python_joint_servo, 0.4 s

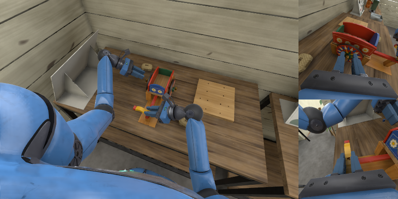R joints -28 7 115 50 -85 131, 408 149 110, 1 87 -50, 100 -1 1, 19. L joints 27 34 76 64 -110 103, 618 272 125, 22 -84 -50, -97 -26 -1, 24. Torso joints 576. Base. Head 21 55. Camera 98 25 691, 53 21 -82, 36 -93 0
right.servo_j([-0.488, 0.116, 2.015, 0.868, -1.480, 2.290])
right.gripper.move(0.019)
left.servo_j([0.463, 0.597, 1.333, 1.122, -1.914, 1.790])
left.gripper.move(0.024)
torso.move(0.576)
base.move(0.000, 0.000, 0.000)
head.move(0.367, 0.961)

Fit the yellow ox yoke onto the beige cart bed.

right.servo_j([-0.504, 0.114, 2.011, 0.855, -1.470, 2.303])
right.gripper.move(0.000)
left.servo_j([0.465, 0.596, 1.335, 1.124, -1.916, 1.790])
